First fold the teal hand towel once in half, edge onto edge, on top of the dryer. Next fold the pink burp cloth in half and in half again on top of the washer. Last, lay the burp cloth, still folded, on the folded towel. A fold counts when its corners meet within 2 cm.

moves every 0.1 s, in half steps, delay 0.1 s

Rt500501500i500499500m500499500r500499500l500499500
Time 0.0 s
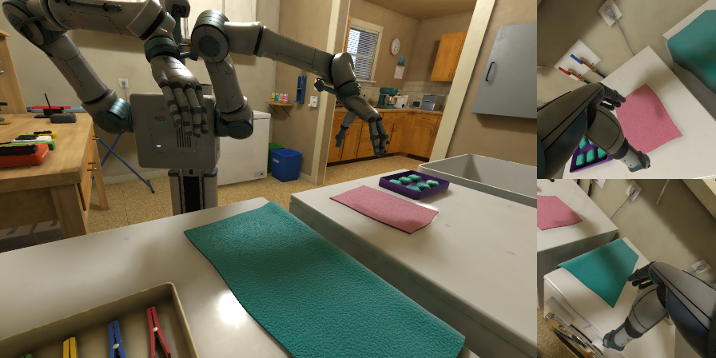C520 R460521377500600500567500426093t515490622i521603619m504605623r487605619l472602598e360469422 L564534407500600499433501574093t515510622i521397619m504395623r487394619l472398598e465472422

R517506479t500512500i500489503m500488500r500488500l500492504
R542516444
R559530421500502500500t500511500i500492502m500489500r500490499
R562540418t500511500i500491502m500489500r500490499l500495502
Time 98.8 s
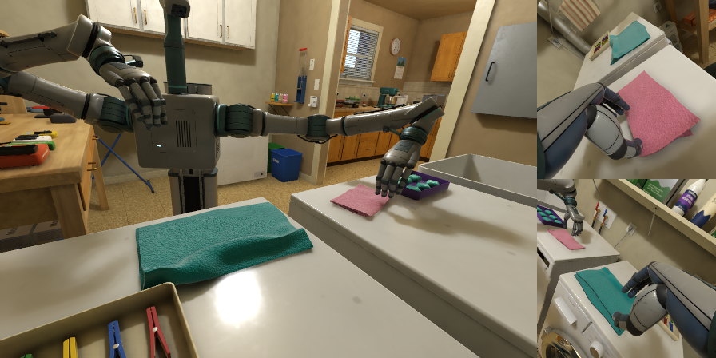C520 R441521383528596494578474443037t515522622i521573623m504573623r487574620l472575608e324500416 L587560402498600499572502570055t515488622i521418623m504417623r487417619l473416606e550533475

L508524492
L508518492
L506514492
hold
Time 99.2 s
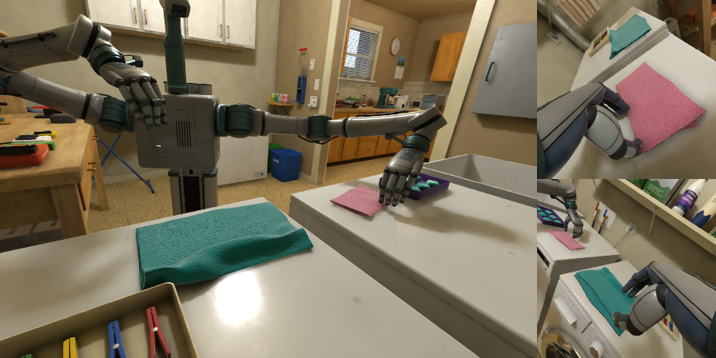C520 R441521383528596494578474443037t515522622i521573623m504573623r487574620l472575608e324500416 L589565401499600499571501570055t515488622i521418623m504417623r487417619l473416606e550532473

L502502500
hold
hold
L498484500
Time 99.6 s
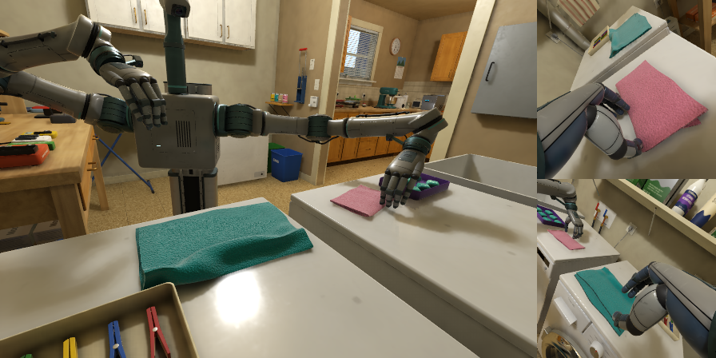C520 R441521383528596494578474443037t515522622i521573623m504573623r487574620l472575608e324500416 L590565400499600499571501570055t515488622i521418623m504417623r487417619l473416606e550532472

L495468503
L479464507
L462468514
L449478517501500498500
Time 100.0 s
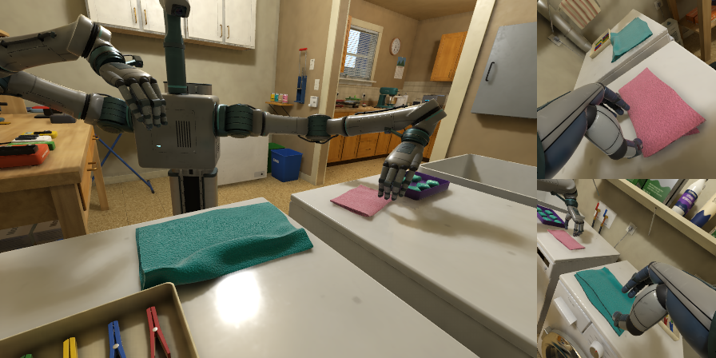C520 R441521383528596494578474443037t515522622i521573623m504573623r487574620l472575608e324500416 L586559401499600499571501570055t515488622i521418623m504417623r487417619l473416606e550532474

L440490517
L441502513
L451510508
L472510503
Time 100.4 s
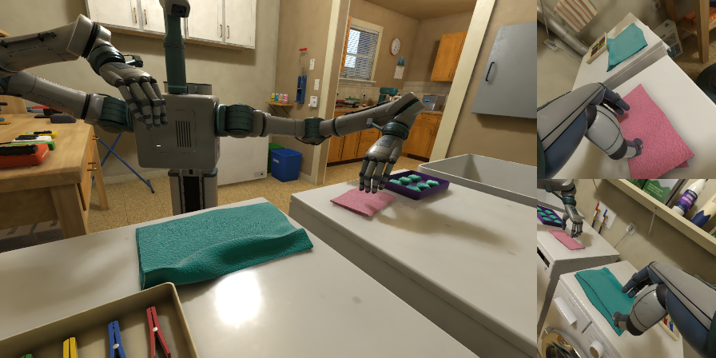C520 R441521383528596494578474443037t515522622i521573623m504573623r487574620l472575608e324500416 L574558404501600500571499571055t515488622i521418623m504417623r487417619l473416606e548536483

L492504500
hold
L500500500
L500502500
L503516497
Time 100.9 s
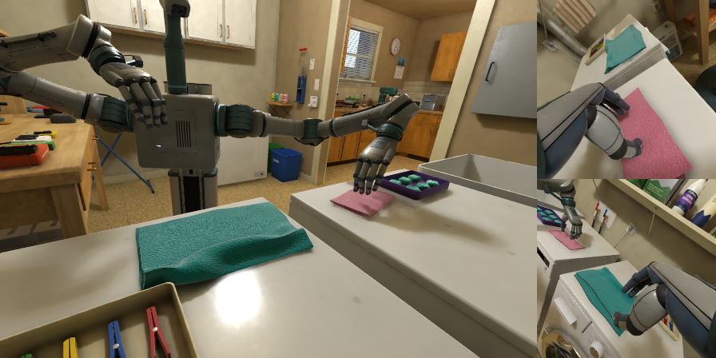C520 R441521383528596494578474443037t515522622i521573623m504573623r487574620l472575608e324500416 L572559404500600500571500571055t515488622i521418623m504417623r487417619l473416606e547537485

L507530494
L508536492500500502500
L508538492
L505526495
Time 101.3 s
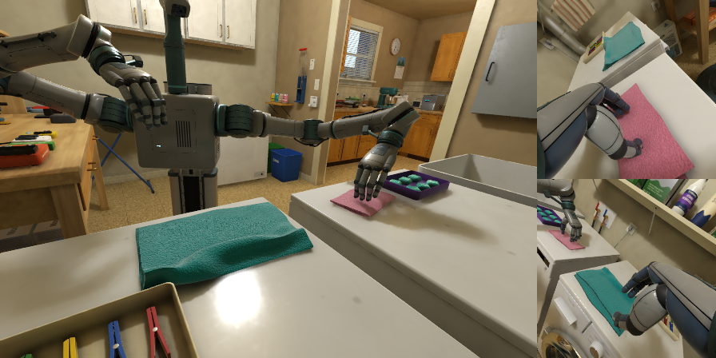C520 R441521383528596494578474443037t515522622i521573623m504573623r487574620l472575608e324500416 L573564403500600500571500570055t515488622i521418623m504417623r487417619l473416606e547538485

L502514500
L502512500
L502510500
Lt499499500
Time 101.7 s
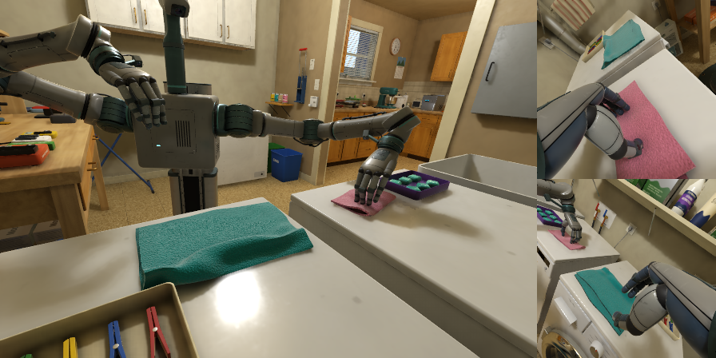C520 R440521384528596494578474443037t515522622i521573623m504573623r487574620l472575608e324500416 L574566403499600500571501570055t515488622i521418623m504418622r487417619l473416606e548538484

hold
Li500499500m499499501
hold
L502508500t499494500i500503500m500504501r500505500l500505501
Lm500505500
Lm500505500r500505500
L502508501i500503500m500506500r500505500
Lt500497500i500503500r500505500l500505501
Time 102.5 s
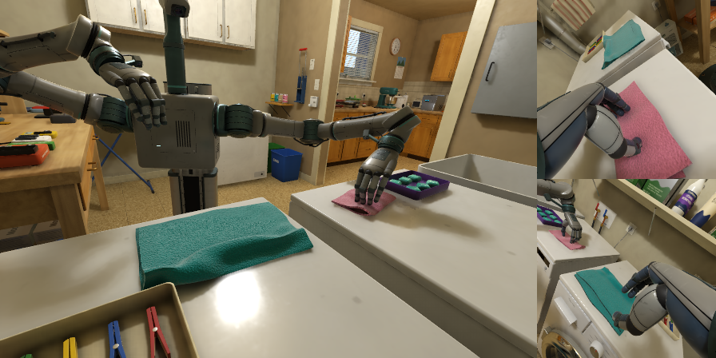C520 R440521383528596494578474443037t515522622i521573623m504573623r487574620l472575608e324500416 L573566402499600500571501570051t515485622i521420623m504420623r487422619l473420607e548538484

Li500503500m500506500r500505500l500513501
Lt500502500i500504500m500506500r500505500l500511501
L502508501i500505500m500506500r500505500l500506500
Li500506500m500507500r500505500l500504500
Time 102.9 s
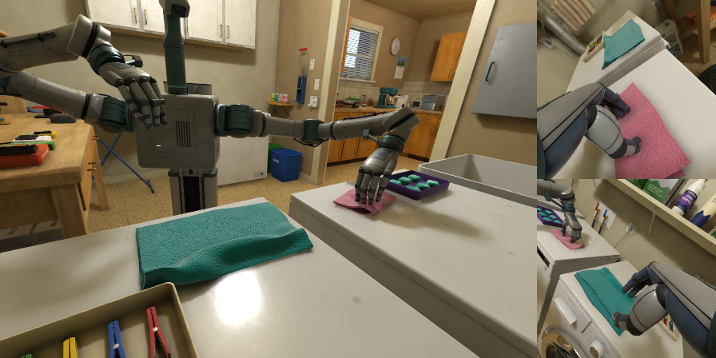C520 R440521383528596494578474443037t515522622i521573623m504573623r487574620l472575608e324500416 L573566402499600500571501570047t515485622i521423623m504424623r487428619l473431608e548538484

Li500507500m500507499r500505500l500505500
Li500507500m500507499r500505500l500505500
Li500507500m500507500r500505500l500506500
L502506501i500508500m500506500r500505500l500506500
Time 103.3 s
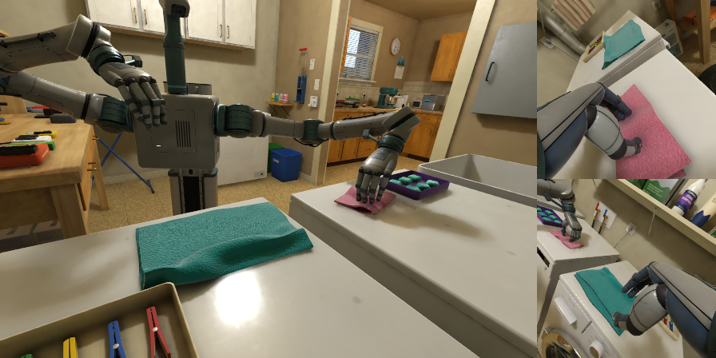C520 R440521383528596494578474443037t515522622i521573623m504573623r487574620l472575608e324500416 L573566402499600499571501570041t515486622i521430623m504430623r487434619l473436608e548538484

Li500508499m500506500r500505500l500506500
L502508501i500507499m500506500r500505500l500506499
Li500505499m500506500r500505500l500506499
L503508503i500505499m500506500r500505500
